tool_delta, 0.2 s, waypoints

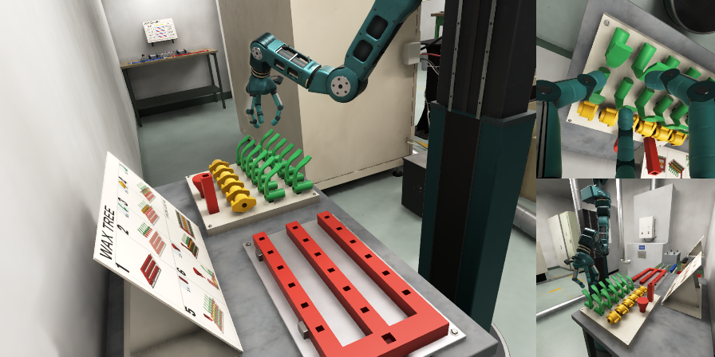R -58 349 1132, -5 100 -6, 31 -5 -95, 47, tips 0 -32 152, 27 16 152, -27 16 152. Base. Camera 1369, -6 44 90, 99 13 0

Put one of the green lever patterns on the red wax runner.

R501497509500500499501t500499500i501500500m499500500 B500500500
